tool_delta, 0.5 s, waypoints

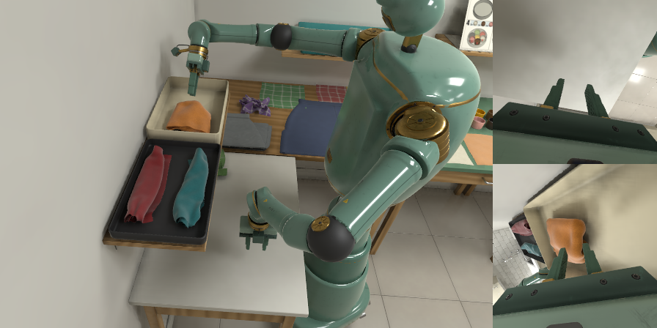R -158 630 1048, -12 77 -62, 4 63 78, 30. L 80 915 613, 0 100 0, 100 0 -4, 41. Base. Camera 1028, 4 68 73, 100 -5 0

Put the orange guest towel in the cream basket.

R474442448462505496500 L500500500 B500500500
